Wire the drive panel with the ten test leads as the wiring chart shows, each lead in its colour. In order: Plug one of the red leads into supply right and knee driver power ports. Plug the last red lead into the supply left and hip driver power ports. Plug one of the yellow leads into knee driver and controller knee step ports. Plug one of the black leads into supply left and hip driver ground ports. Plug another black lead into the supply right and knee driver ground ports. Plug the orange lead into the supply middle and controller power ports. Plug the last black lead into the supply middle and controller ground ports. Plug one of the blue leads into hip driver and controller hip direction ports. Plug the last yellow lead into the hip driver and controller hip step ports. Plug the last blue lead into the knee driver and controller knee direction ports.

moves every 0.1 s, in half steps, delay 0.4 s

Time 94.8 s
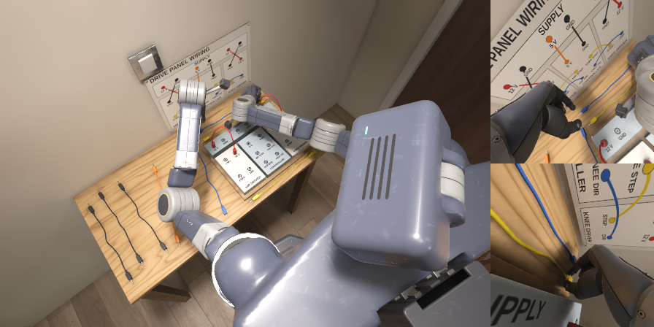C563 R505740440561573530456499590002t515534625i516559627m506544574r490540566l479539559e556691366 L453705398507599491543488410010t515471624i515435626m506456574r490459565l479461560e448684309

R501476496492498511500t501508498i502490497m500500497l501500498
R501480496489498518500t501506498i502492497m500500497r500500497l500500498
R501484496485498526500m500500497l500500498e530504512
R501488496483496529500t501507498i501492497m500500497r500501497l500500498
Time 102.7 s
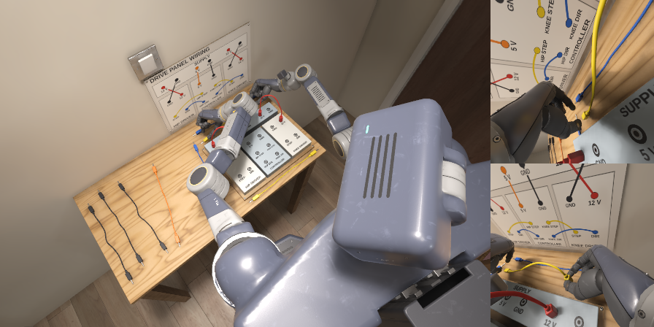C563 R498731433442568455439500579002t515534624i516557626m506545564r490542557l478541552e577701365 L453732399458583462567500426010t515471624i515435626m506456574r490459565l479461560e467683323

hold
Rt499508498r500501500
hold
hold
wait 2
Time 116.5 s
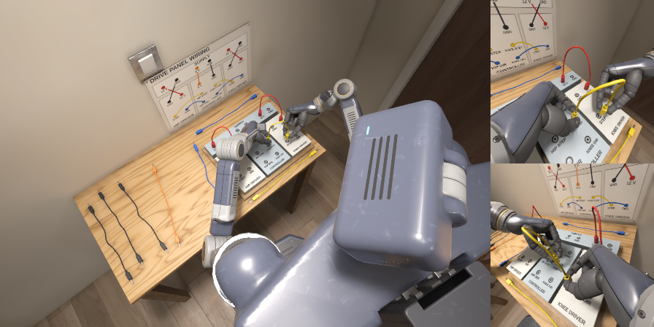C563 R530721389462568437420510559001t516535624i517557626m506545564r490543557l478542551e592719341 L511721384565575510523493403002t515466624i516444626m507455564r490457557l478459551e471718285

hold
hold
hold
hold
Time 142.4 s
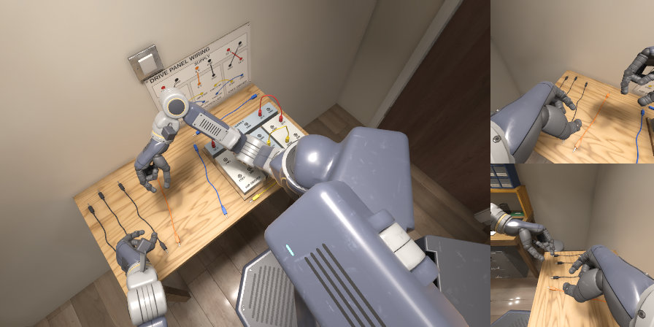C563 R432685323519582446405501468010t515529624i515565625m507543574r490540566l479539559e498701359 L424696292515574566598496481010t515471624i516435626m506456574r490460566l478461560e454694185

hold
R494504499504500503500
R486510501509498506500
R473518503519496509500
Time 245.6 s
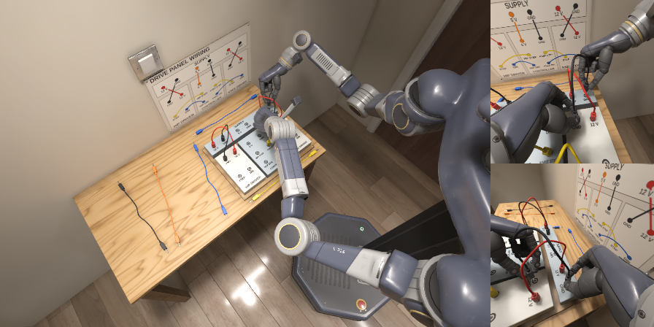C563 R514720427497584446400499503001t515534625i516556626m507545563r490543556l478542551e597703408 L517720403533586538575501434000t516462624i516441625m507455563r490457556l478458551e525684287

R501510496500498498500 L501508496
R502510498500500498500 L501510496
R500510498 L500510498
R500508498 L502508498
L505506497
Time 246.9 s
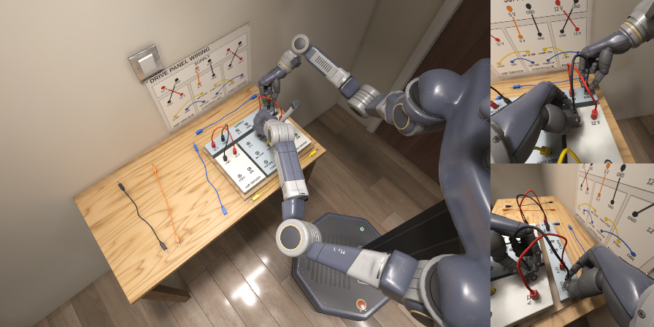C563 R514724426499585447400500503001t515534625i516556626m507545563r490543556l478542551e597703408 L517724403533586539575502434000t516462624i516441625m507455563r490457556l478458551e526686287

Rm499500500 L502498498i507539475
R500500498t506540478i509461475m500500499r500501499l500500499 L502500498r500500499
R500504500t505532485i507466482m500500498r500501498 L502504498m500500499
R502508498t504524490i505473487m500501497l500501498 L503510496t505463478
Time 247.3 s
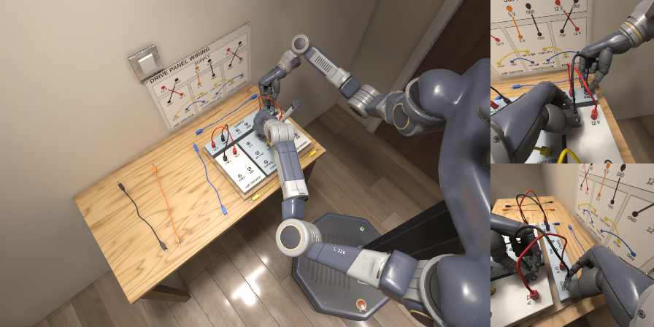C563 R514724426499585447400500503000t515535625i516556626m507545564r490543556l478542551e597703408 L517724403533586539575502434000t516462624i518441625m507455563r490457556l478458551e526686287

R503514496t505527488i506471486m500500498 L503518494
R503522496t505531486i507467483 L501526494
R503524496t505535482i507464479m500500501l501500500 L501528494
R505526497t505538479i509461476m500500501 L503534492
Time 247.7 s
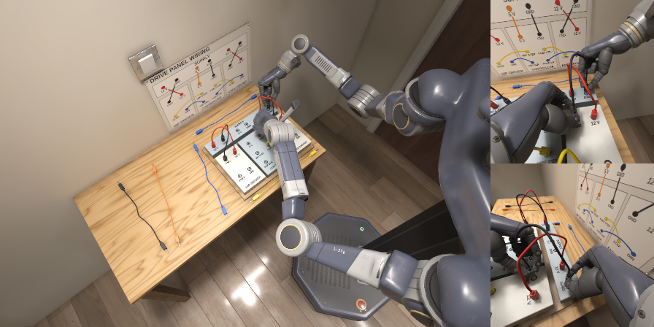C563 R514724426499585447400500503000t515537624i516556626m507545563r490543556l478542551e597703408 L517724403533586539575502434000t516461623i516441625m507455563r490457556l478458551e526686287

R505530497t506541476i510458472 L503538492
R503528496 L503532494t504465479
Rt505541476 L501532494t504463477i508540476
R503522496
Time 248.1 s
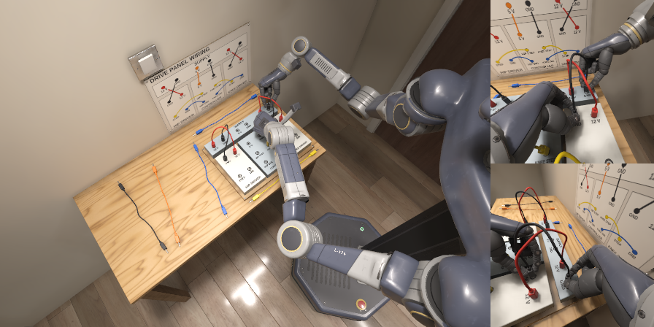C563 R514726426498585447400500503000t516536624i516556626m507545561r490543555l478543550e597704407 L517726403533585540575503434000t516460623i516440625m507455563r490457556l478459551e527687286

hold
R501522496
R501520496 L501526496
R501508496 L500512498
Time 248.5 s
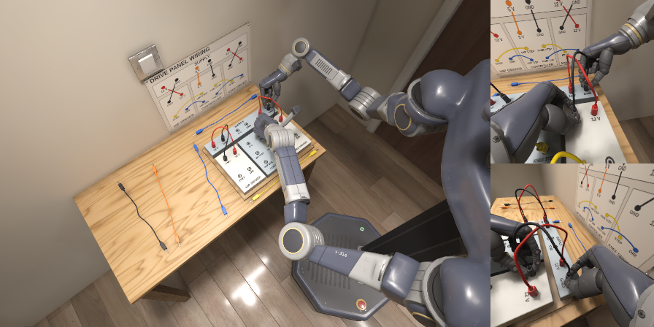C563 R514728426497585447400499503000t516538623i516558626m507545562r490543555l478542550e597704406 L517727403533585541575504434000t518459623i516439625m507455562r490457556l478459551e527688286

R501498496 L500498498e493488503
R503496496 L500494498
R503496496t504531484i507464481 Lt503472485i506533484
Rt501511496i502487496 Lt501490496i502512496
Rt500499500i500501500 Lt500501500i500499500
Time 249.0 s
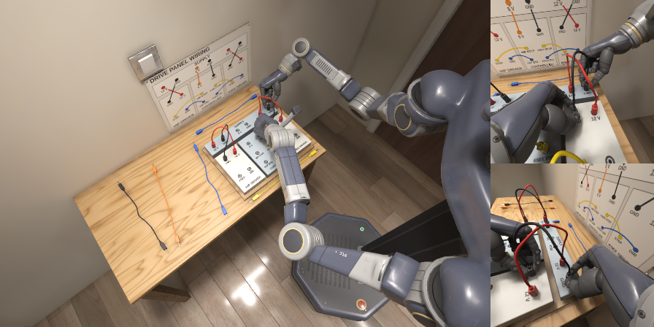C563 R515727426498585447400499503000t516539623i516559626m507545562r490543555l478542550e597704406 L517727402533585540575503433000t518458622i516438625m507455562r490457556l478459551e527688286

Rt501498500i500502500 Lt500502500i500498500
Rt501497500i500503500 Li500498500
Rt501496500i500503500
Rt500495500i499503499m500499505r500498504l500498503 L502498498
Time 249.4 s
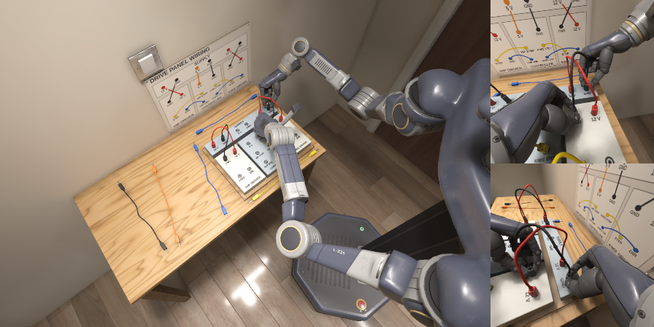C563 R514727426499585447400500503000t515538623i516558626m507545562r490543555l478542550e597704406 L517727403533586539575502434000t518458623i516438625m507455562r490457556l478459551e526687286

Ri499501499m500498507r500499503l501497504
Rt500498501m500499504r500498507l500498504
Rt500499501m500499506r500499503l501498504 Lt501500499
Ri500499500m500500505r500497504l500499505
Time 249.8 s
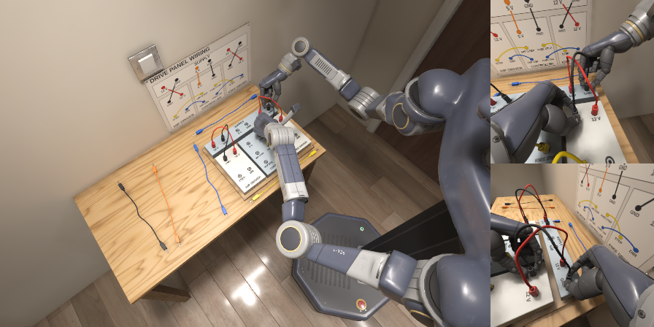C563 R515727426499585447400501503004t516535624i516562627m507545562r490543555l478542550e598704406 L517727402533586539575501434001t518461623i516435625m507455562r490457556l478459551e526687286

R502496500r500498503
R502490502t500498500i500501500r500499503 L501494496t500502500i500498500
R502476511m500500502l500500501 L495484491
R503460519r500501501 L491470484t500503501m500500501r500500501
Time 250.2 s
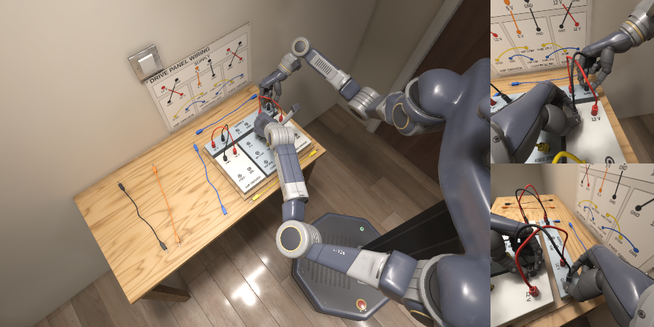C563 R515727426499585447400501503008t515531624i515564626m507544568r490541561l478540555e598704406 L517727403533586539575501434001t518461623i516435625m507455562r490457556l478459551e526687286

R502442521r500501501l501500501 L489454480t499506502i500501500m500501505r500501502l501502503
R501426516r500501501e492462533 L487440479t498507502m500502507r500502506l501502505
R501410508e494458535 L491424484i499502500m499501508r500501504l500501504
R504402501 L497412491t498504501m499500506r500503504l500501502
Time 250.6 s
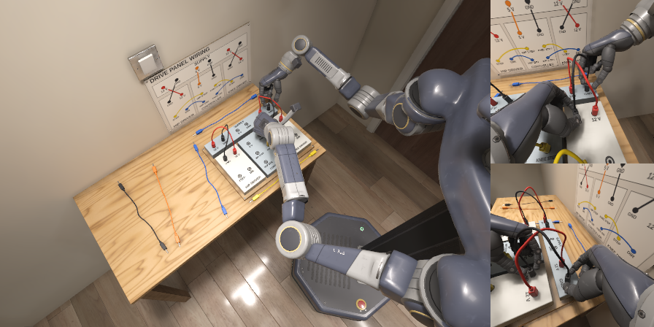C563 R515725428499585447400501503009t515529625i515564626m507543573r490539564l478539559e597703408 L516726402533586539575501434003t518463622i516434625m507455562r490457556l478459551e526687285

R510406488 L503406496m499500505r500502503l500500502e482454511
R518418479 L502408498t499501500m500500502r500502503e485452514
R523446472 L503426496m500500502r500500502e490462510
R521472471 L503450496r500500502l501500502
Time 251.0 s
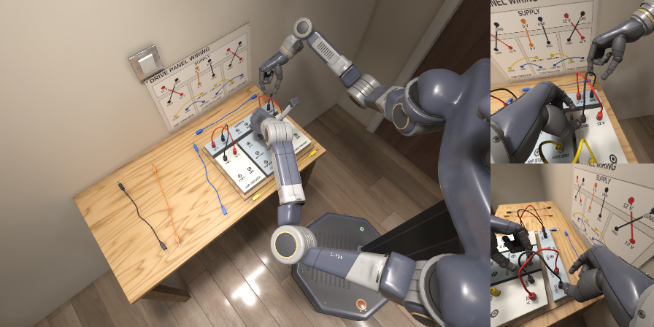C563 R515709432499585447400500503010t515529624i515565626m507543574r490540566l479539560e596696414 L514713398533586539575502434008t517469624i516435626m507457569r490459561l479460555e522683282

R514488480 L500476498r500499501
L500492498r500499501
Lr500499501l500500502
R502500498 Ll500500501
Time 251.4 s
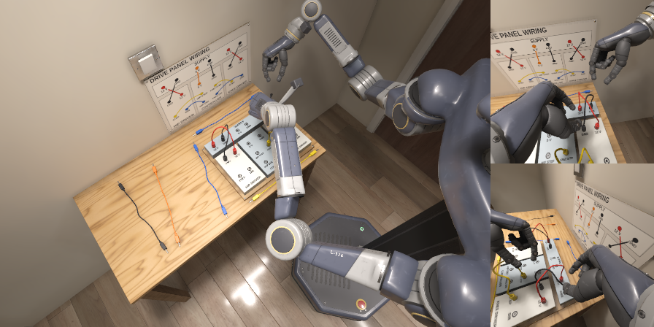C563 R517693429499585448400500503010t515529624i515565626m507543574r490540566l479539560e596691417 L513696398533586539575502434010t515471625i515435626m506457573r490461564l478461557e519674284

hold
hold
L502498498 B503503500
B512510500
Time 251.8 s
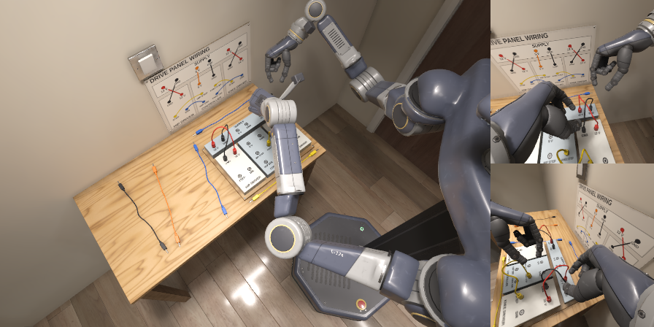C563 R519691426499585447400500503010t515529624i515565626m507543574r490540566l479539560e597692417 L514691398533586539575501434010t515471624i515435626m506457574r490460565l479461558e518672285

B523519499
B533528499
B540534499
B543536499
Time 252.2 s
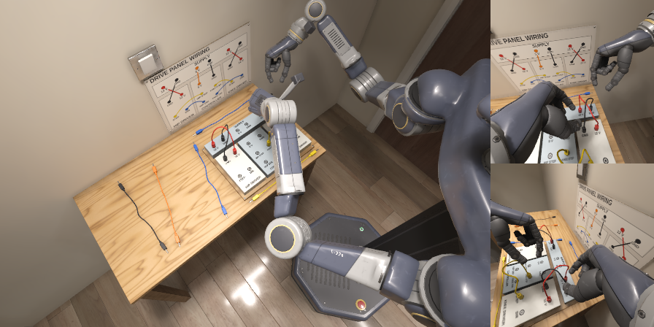C563 R519691426499585447400500503010t515529624i515565626m507543574r490540566l479539560e597692417 L513691398533586539575502434010t515471624i515435626m506457574r490460566l479461559e518672284

B540533499
B533528500
B523520500
B512510500
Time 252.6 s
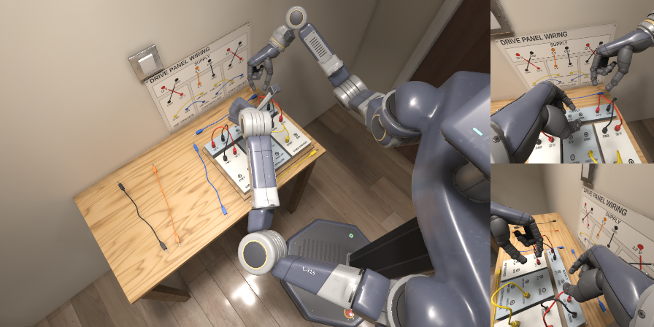C563 R504691417499585447400500503010t515529624i515565626m507543574r490540566l479539560e581692408 L498691390533586539575502433010t515471624i515435626m506457574r490460566l479461559e503673276

hold
hold
hold
hold
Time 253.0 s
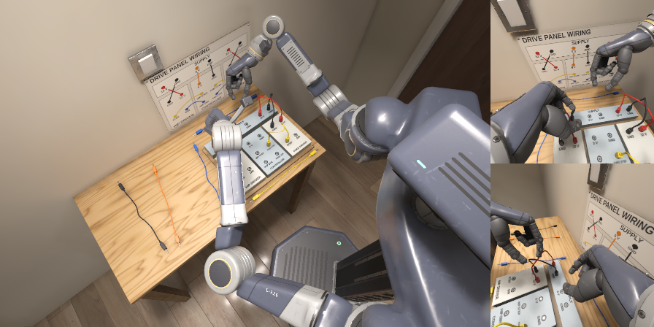C563 R486691408499585447400501503010t515529624i515565626m507543574r490540566l479539560e565692399 L480691380534586539575501433010t515471624i515435626m506457574r490460566l479461559e486672268

hold
hold
hold
hold
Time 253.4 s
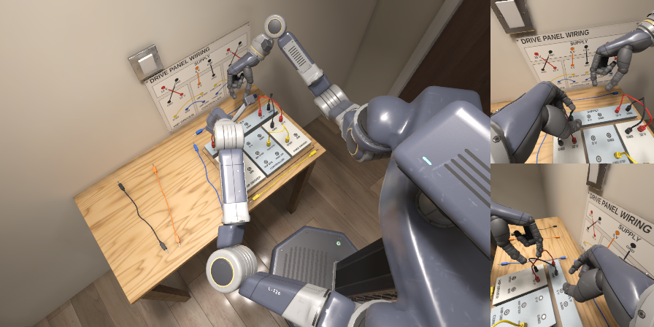C563 R487691409498585447400500503010t515529624i515565626m507543574r490540566l479539560e564692399 L481691381533586539574502433010t515471624i515435626m506457574r490460566l479461559e485672267

hold
R493500493504500501500 L495500485498498502500
R482504485510498502500 L483504471495498503500
R466512474518496503500 L468508450489496506500
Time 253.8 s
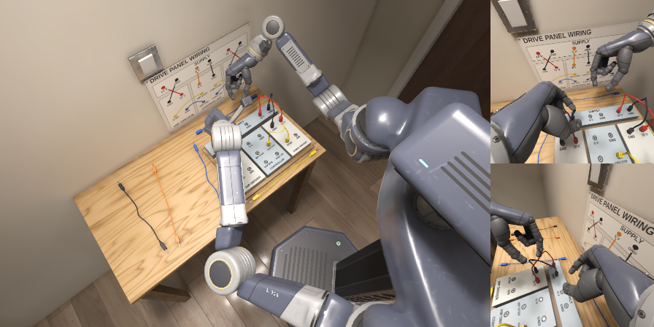C563 R486691408499585447400501503010t515529624i515565626m507543574r490540566l479539560e564692399 L480691380533586539575501433010t515471624i515435626m506457574r490460566l479461559e485672267

R451518465524494504500 L460510430484494507500
R440522459530494505500 L452512418482494509500e480496452
R435524454535494506500 L446514413480492509500e481494450
R432526451535494506500 L445514411480492511500e482494450
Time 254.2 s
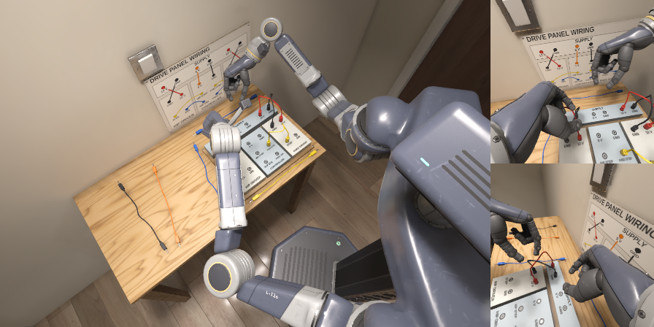C563 R484692407498587451400499502010t515529624i515565626m507543574r490540566l479539560e563693398 L478692376531588537575501434010t515471624i515435626m506457574r490460566l479461559e484673265

R431526453535492506500 L447514411480494511500e484494450
R431526453535492506500 L447514411480492511500e486492451
R431526453535494506500 L447514411480492511500e488490451
R432528451535494506500 L445514411480492511500
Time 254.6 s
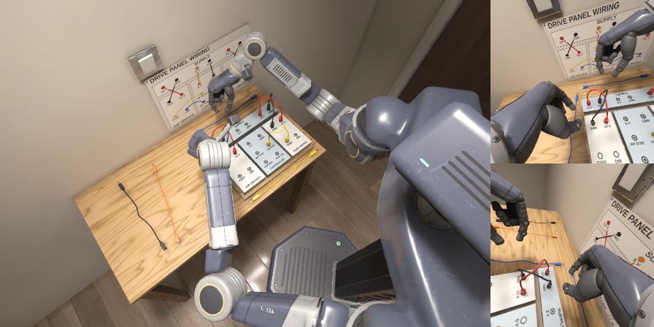C563 R470698398497596473400496497010t515529624i515565626m507543574r490540566l479539560e558694396 L466695358523594526579497439010t515471624i515435626m506457574r490460566l479461559e480672255

R432528451535492508500 L445516411480492511500
R433528454535492508500 L446516413480492509500
R433530454537494507500 L446516413480494509500e497492461
R431530453537494507500 L450514418480494511500e497488459
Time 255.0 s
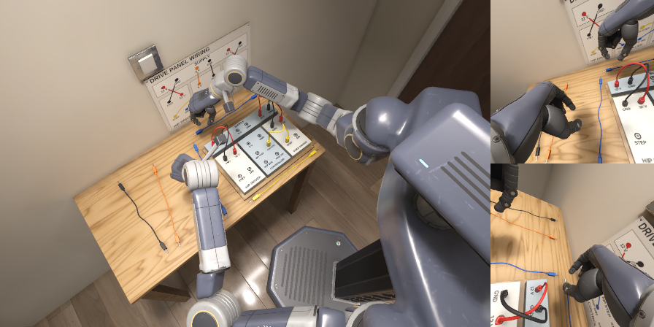C563 R454705390494600499401494490010t515529624i515565626m507543574r490540566l479539560e550694394 L453699338514598512583495444010t515471624i515435626m506457574r490460566l479461559e477671243

R431530453535492506500 L455512425482494509500e498490465
R433530455535492506500 L467510445487494506500
R433530455535494508500 L480504466491496505500
R433532455535494508500e444484464 L493500484
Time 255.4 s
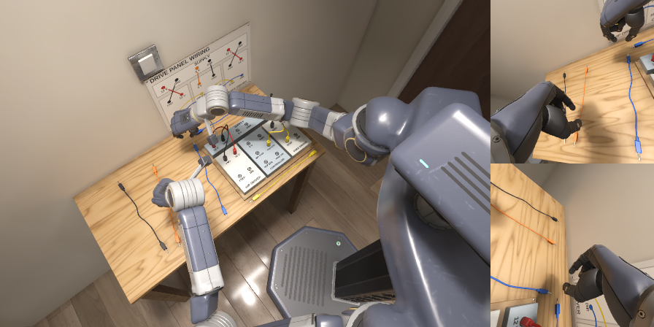C563 R440710382489597522402493483010t515529624i515565626m507543574r490540566l479539560e540694390 L442702321508600500586493449010t515471624i515435626m506457574r490460566l479461559e476670233

R433532455535492506500
R436534458535492506500
R444540462535494506500 L502500498
R458546472533494508500
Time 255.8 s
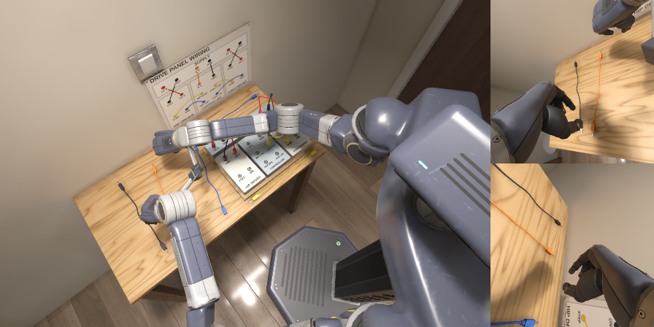C563 R424717372483587546403494475010t515529624i515565626m507543574r490540566l479539560e528692384 L434705308503599490588493453010t515471624i515435626m506457574r490460566l479461559e476669227

R475548483529494507500
R489542492520496504500
R498530498512498502500
R504514503506498501500
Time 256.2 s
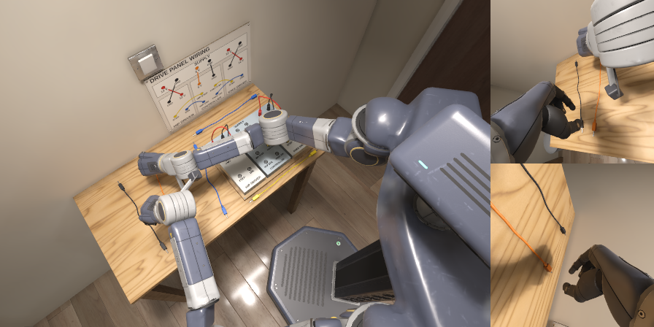C563 R408726363475568569405498468010t515529624i515565626m507543574r490540566l479539560e517689374 L434705308503599489588493454010t515471624i515435626m506457574r490460566l479461559e476669226

R504504501
hold
R502498500
hold
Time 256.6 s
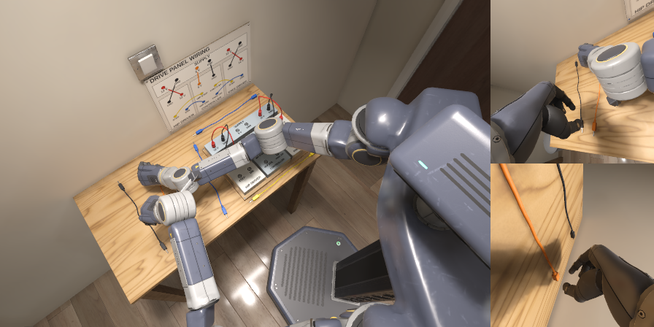C563 R406733361472558576406500465010t515529624i515565626m507543574r490540566l479539560e514690367 L434705308503599489588493453010t515471624i515435626m506457574r490460566l479461559e476669226

hold
R502498502
hold
R504498503
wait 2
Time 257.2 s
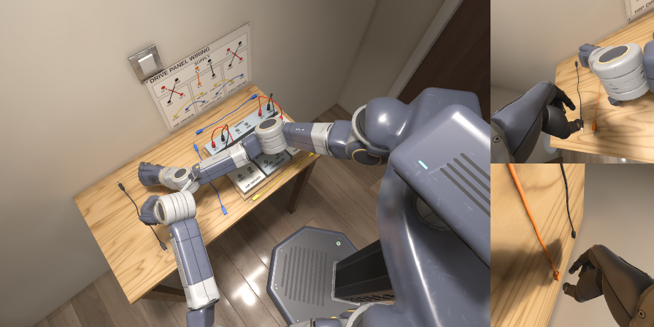C563 R406734362471558577406500465010t515529624i515565626m507543574r490540566l479539560e514691367 L434705308503599489588493453010t515471624i515435626m506457574r490460566l479461559e476669226

hold
R502506498
R502514498500496502500
R502522498500494502500
R502526500500494500500t500505500i501495500
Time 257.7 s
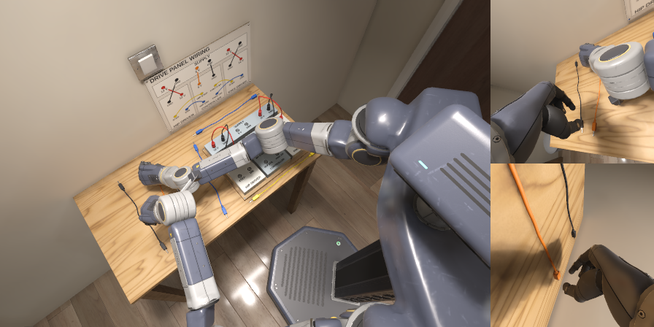C563 R406733362471558577406500465010t515529624i515565626m507543574r490540566l479539560e514691367 L434705308503599489588493453010t515471624i515435626m506457574r490460566l479461559e476669226

R502524500i501494500
R502518500t500505500i501494500
R502508498t500505500i500494500
R504504499t500505500i501494500
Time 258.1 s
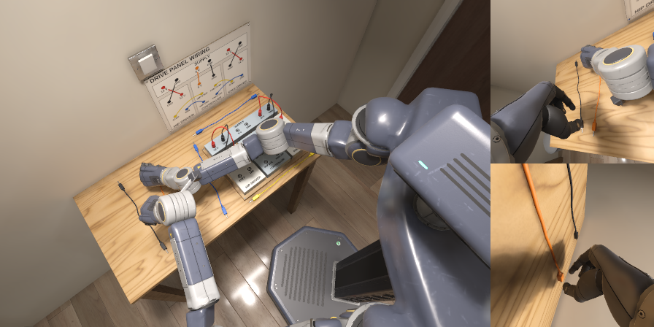C563 R406737362469558576407500463010t515529624i515565626m507543574r490540566l479539560e515692367 L434705308503599489588493453010t515471624i515435626m506457574r490460566l479461559e476669226

Rt500503499i500496499
Rt501509497i502489496m500500498r500500499l500501498
Rt502515494i503483493m500500497r500500497l500500497
R504502501t502516494i503481492
